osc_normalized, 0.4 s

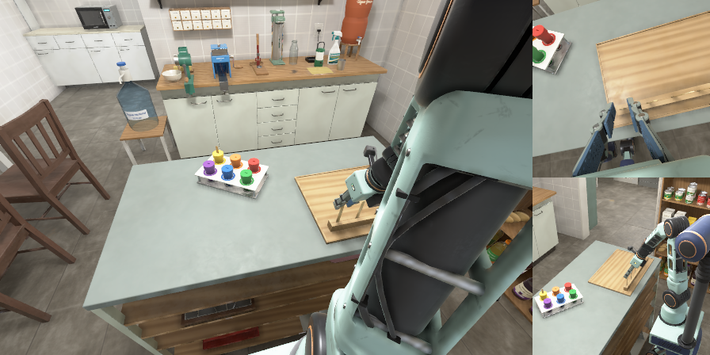R 392 -216 133, 43 1 -90, 1 -100 0, 28. Base. Camera 2 116 643, 72 -17 -67, -23 -97 0

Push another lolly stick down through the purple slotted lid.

[-0.003, -0.001, -0.056, 0.000, 0.000, 0.000, 0.59, 0.000, 0.000, 0.000]
